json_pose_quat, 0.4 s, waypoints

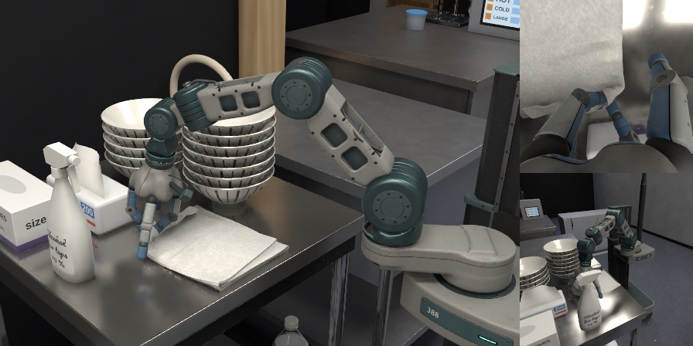R 399 -583 871, 10 -17 -98, 68 -71 19, 2, tips 0 -10 158, 98 0 156, 0 11 159, -97 0 156. Camera 1116 430 1583, -65 -62 -43, -69 72 1
{"arm": {"position": [0.399, -0.583, 0.871], "rotation": [0.096, 0.925, 0.368, 0.018], "gripper": 0.002, "thumb": [0.000, -0.010, 0.158], "index": [0.098, 0.000, 0.156], "middle": [0.000, 0.011, 0.159], "ring": [-0.097, 0.000, 0.156]}}

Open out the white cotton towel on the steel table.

{"arm": {"position": [0.404, -0.586, 0.859], "rotation": [0.097, 0.929, 0.356, 0.019], "gripper": 0.013, "thumb": [0.000, -0.023, 0.157], "index": [0.119, 0.000, 0.142], "middle": [0.000, 0.022, 0.157], "ring": [-0.120, 0.000, 0.141]}}
